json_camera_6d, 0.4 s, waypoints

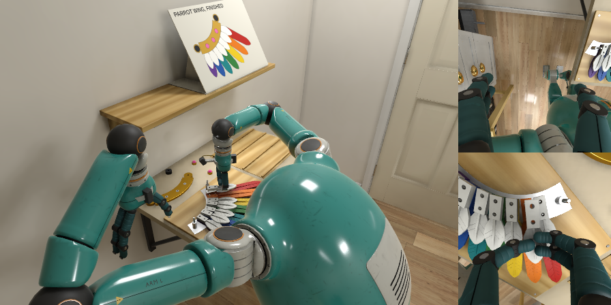R -20 124 1161, 1 85 53, -15 -52 84, 0, tips 0 -8 129, 12 7 131, -12 7 130. L -195 179 737, 1 85 53, 58 -44 69, 126, tips 0 75 145, 12 -74 147, -12 -74 147. Base. Camera 774, -2 -85 -53
{"right": {"position": [-0.020, 0.124, 1.161], "rotation": [-0.988, 0.085, -0.127, -0.153, -0.518, 0.841], "gripper": 0.000, "thumb": [0.000, -0.008, 0.129], "index": [0.012, 0.007, 0.131], "middle": [-0.012, 0.007, 0.130]}, "left": {"position": [-0.195, 0.179, 0.737], "rotation": [-0.818, -0.296, 0.494, 0.575, -0.442, 0.688], "gripper": 0.126, "thumb": [0.000, 0.075, 0.145], "index": [0.012, -0.074, 0.147], "middle": [-0.012, -0.074, 0.147]}, "base": [0.000, 0.000, 0.000]}

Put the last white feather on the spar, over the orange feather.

{"right": {"position": [-0.022, 0.136, 1.157], "rotation": [-0.986, 0.088, -0.143, -0.168, -0.514, 0.841], "gripper": 0.000, "thumb": [0.000, -0.002, 0.125], "index": [0.012, 0.001, 0.127], "middle": [-0.012, 0.002, 0.128]}, "left": {"position": [-0.195, 0.179, 0.737], "rotation": [-0.818, -0.296, 0.493, 0.575, -0.443, 0.688], "gripper": 0.126, "thumb": [0.000, 0.075, 0.145], "index": [0.012, -0.074, 0.147], "middle": [-0.012, -0.074, 0.147]}, "base": [0.000, 0.000, 0.000]}
